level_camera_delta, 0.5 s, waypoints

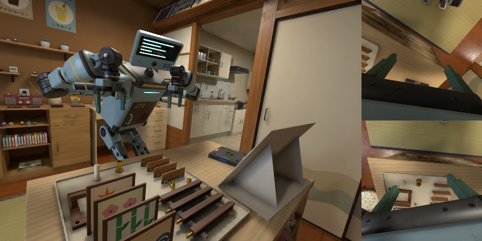R -288 113 701, 1 100 1, 51 -1 86, 110. L -28 112 1022, 0 100 0, 50 0 87, 110. Base. Camera 360, 2 19 98, 100 -9 0

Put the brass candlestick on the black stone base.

R572620415501505501500 L500500500
